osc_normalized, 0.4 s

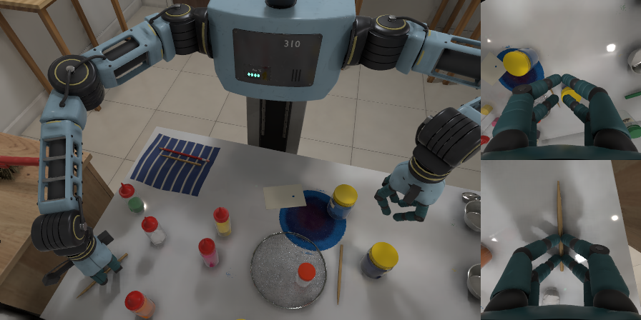R 576 -332 16, 0 0 -100, -56 -83 0, 0, tips 19 -8 130, 19 8 131, -19 8 131, -19 -7 132. L 389 290 163, 0 0 -100, 43 90 0, 0, tips 19 8 131, 19 -7 130, -19 -11 131, -19 11 131. Base. Camera 730 46 735, -58 -14 -80, -18 98 -4

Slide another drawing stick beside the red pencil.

[-0.228, -0.054, 0.002, 0.003, 0.002, -0.113, 0.99, 0.000, 0.000, 0.000, 0.000, 0.000, 0.000, 0.000, 0.000, 0.000, 0.000, 0.000, 0.000, 0.000, 0.000, 0.000, 0.000, 0.000, 0.000, 0.99, 0.000, 0.000, 0.000, 0.000, 0.000, 0.000, 0.000, 0.000, 0.000, 0.000, 0.000, 0.000, 0.000, 0.000, 0.000]
